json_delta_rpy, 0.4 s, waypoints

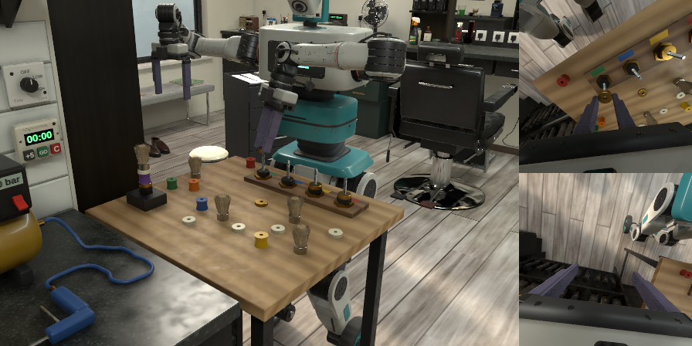R 256 -422 180, 0 0 -100, 0 100 0, 128. L 347 32 109, 28 -13 -95, 42 91 0, 34. Base. Camera 1379 803 542, -74 -56 -37, -61 80 0

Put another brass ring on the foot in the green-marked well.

{"right": {"position": {"x": -0.3, "y": 0.0, "z": 0.0}}, "left": {"position": {"x": 1.4, "y": -1.4, "z": -2.5}, "rotation": {"roll": -0.1, "pitch": 0.0, "yaw": -0.1}, "grip": 0.00}, "base": {"forward": -0.1, "left": 0.0, "turn_left": 0.0}}
